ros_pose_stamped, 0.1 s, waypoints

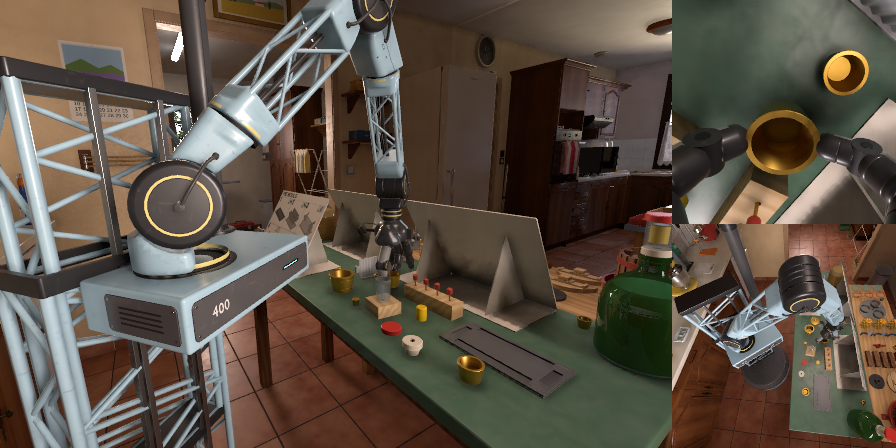R 302 529 850, 0 0 -100, 14 99 0, 52, tips 0 -39 166, 30 110 169, 0 36 164, -30 110 169. Base. Camera 492 -394 1210, -36 91 -21, 93 36 -3
pose: {position: {x: 0.3018, y: 0.5292, z: 0.8501}, orientation: {x: 0.070, y: 0.998, z: 0.000, w: 0.002}}
gripper: {position: 0.0517}
thumb: {thumb_x: 0.0000, thumb_y: -0.0394, thumb_z: 0.1664}
index: {index_x: 0.0303, index_y: 0.1097, index_z: 0.1689}
middle: {middle_x: 0.0000, middle_y: 0.0355, middle_z: 0.1635}
ring: {ring_x: -0.0303, ring_y: 0.1097, ring_z: 0.1689}
base: {forward: 0.0000, left: 0.0000, turn_left: 0.000}

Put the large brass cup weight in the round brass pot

pose: {position: {x: 0.3018, y: 0.5292, z: 0.8721}, orientation: {x: 0.068, y: 0.998, z: -0.001, w: 0.002}}
gripper: {position: 0.0371}
thumb: {thumb_x: 0.0000, thumb_y: -0.0236, thumb_z: 0.1600}
index: {index_x: 0.0303, index_y: 0.0995, index_z: 0.1746}
middle: {middle_x: 0.0000, middle_y: 0.0150, middle_z: 0.1554}
ring: {ring_x: -0.0303, ring_y: 0.0995, ring_z: 0.1746}
base: {forward: 0.0004, left: 0.0000, turn_left: 0.000}
